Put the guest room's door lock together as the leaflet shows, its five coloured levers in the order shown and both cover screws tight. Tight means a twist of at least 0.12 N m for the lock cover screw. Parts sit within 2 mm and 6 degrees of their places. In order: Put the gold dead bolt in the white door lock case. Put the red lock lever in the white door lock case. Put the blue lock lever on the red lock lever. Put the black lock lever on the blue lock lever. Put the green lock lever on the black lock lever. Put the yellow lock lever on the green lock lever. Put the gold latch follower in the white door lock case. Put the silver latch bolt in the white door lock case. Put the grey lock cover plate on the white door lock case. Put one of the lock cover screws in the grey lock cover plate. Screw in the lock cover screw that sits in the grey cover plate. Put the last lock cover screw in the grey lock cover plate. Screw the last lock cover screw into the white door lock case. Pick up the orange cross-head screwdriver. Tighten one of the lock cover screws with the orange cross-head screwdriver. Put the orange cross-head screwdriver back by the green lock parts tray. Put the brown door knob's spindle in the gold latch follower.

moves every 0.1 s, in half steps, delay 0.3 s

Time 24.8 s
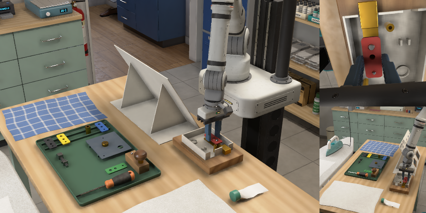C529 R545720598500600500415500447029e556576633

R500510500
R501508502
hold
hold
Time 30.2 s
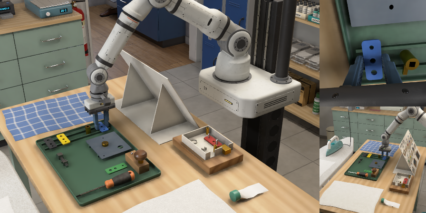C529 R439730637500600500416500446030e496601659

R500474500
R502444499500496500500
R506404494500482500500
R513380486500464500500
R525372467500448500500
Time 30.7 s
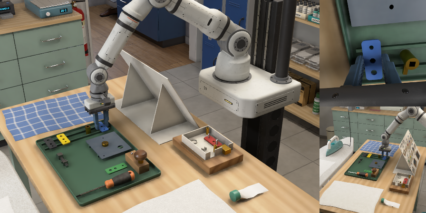C529 R439729637500600500416500446029e496600659

R541382447500436500500
R561410422502426499500
R574438403502420499500
R583468391502414499500
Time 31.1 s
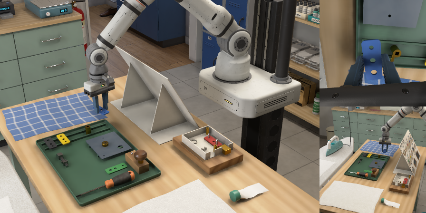C529 R441707634500600499430499429029e507587661

R585488387500410500500
R590498391500406500500
R594500398500406500500
R603500414500404500500
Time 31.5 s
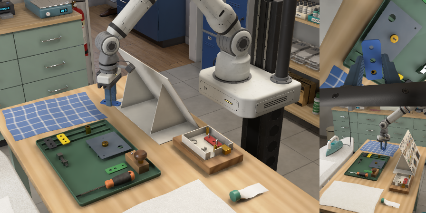C529 R455693616500600500478500402029e520580656

R612500430499404498500
R622498451499404498500
R631500472500406500500
R637500494500406500500
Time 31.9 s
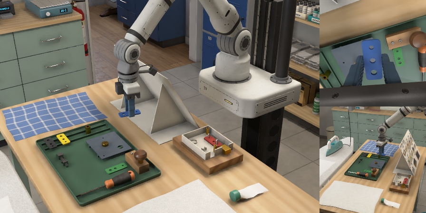C529 R475693596499600501543501410029e529578647

R639500510500406500500
R639500522500410500500
R640504528502414499500
R639520529502420499500
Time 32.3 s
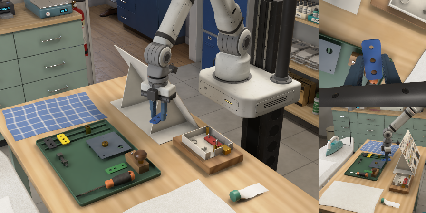C529 R500693589499600500590501456029e542573646

R630540527502426499500
R604572521499436498500
R575596515501446497500
R539596508502466499500
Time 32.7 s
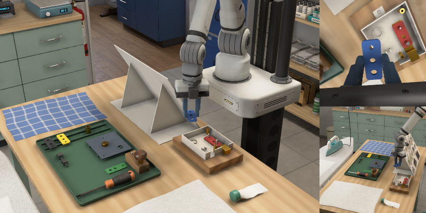C529 R529694595499600500599501516029e555566651

R514574504500484500500
R501540502
hold
hold
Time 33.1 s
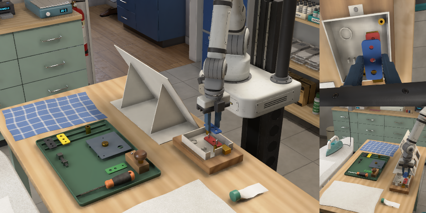C529 R545711598500600501586500552029e558571641

hold
hold
hold
R503502501
R503504501
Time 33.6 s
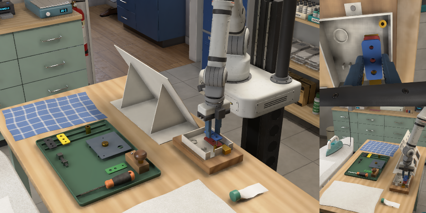C529 R545716598500600500585500553029e557573637

R503508501
R500510500
R500512500
R500510500
R500510500502500499500
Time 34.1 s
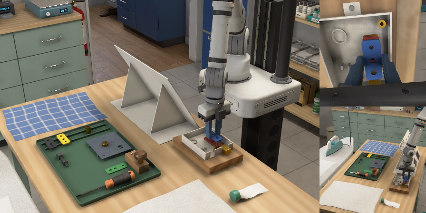C529 R545717598500600500585500553029e557574636

R501510502
R501512502
R501512502
R500510500
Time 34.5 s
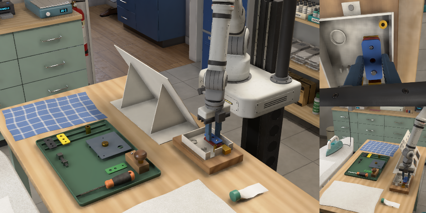C529 R545719598500600501585500553029e556575634

R500508500
R501506502
R500500500
hold
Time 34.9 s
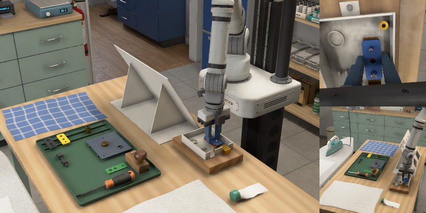C529 R545722598500600501585499553029e556577632

hold
hold
hold
hold
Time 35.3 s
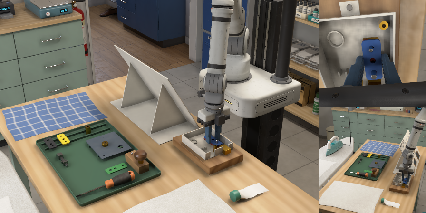C529 R545722598500600501585499553029e556577632

R500500500500500500514
R501500502500500500506
hold
R500500500
R499496498
R500478500
R495456498
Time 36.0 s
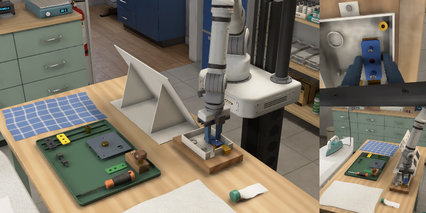C529 R545722598500600501585500553035e556577632

R460438486
R419434470499500503505
R384450458
R367470452499500503500
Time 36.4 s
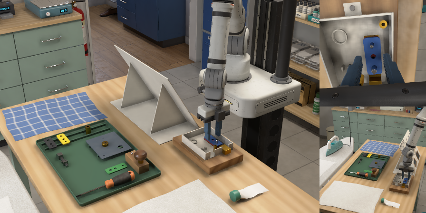C529 R544716598500600501585500553035e557574635

R358486449499500503500
R356494449498500504497
R358498452498500504500
R357500455498500504500
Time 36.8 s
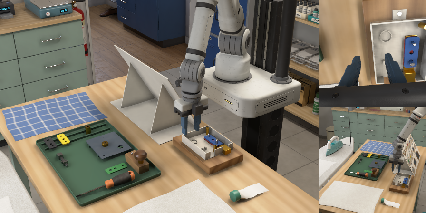C529 R521707589499600500585501553040e549574639

R355502463498500505500
R352502474498500505500
R349500489498500505500
R348500504496500505500
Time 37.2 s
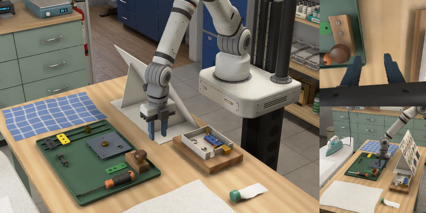C529 R492706579498600499585503553037e535582635

R351502520496500505500
R354502535
R357500549498500505500
R362500560498500505500
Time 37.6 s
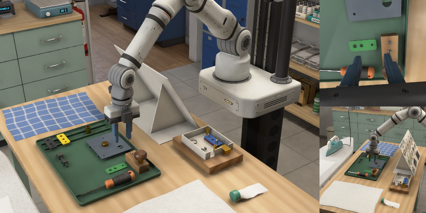C529 R462706577495600497585506553037e520593633

R367502569498500505500
R369504572498500504500
R370510574498500504500
R372518575498500504500
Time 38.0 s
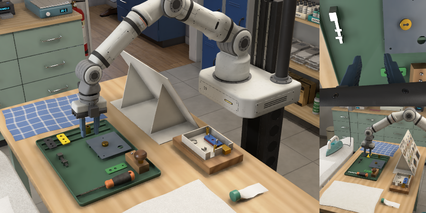C529 R433706587493600496584508553037e506604637

R379538571
R391556564498500504500
R425566542
R462560522
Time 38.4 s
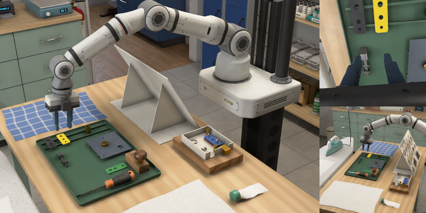C529 R407709602491599494584510553037e492618645

R489536504
R497514499
R500500500501500502500
hold
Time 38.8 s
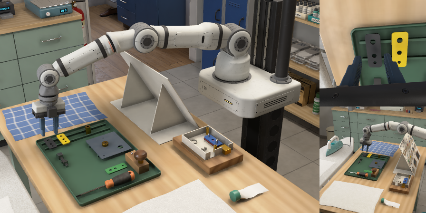C529 R393721609491599493584512553037e482640649

hold
hold
R500516496
R502532492
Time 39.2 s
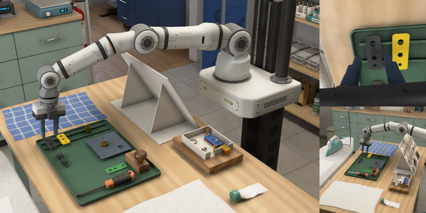C529 R393722609490599494584512553037e482642649

R504544491500498500500
R502538495
R502524499
hold
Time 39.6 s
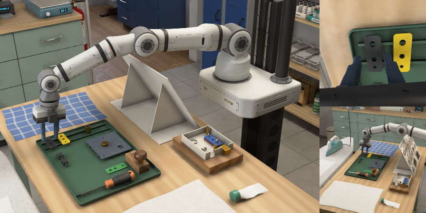C529 R393726608490599494584512553037e482644649

hold
R500498500498500501483
hold
R500500500500500500500
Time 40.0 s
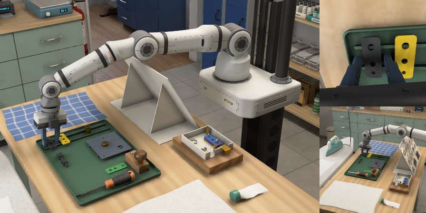C529 R394730608490599494583512554037e482648648

hold
hold
hold
hold
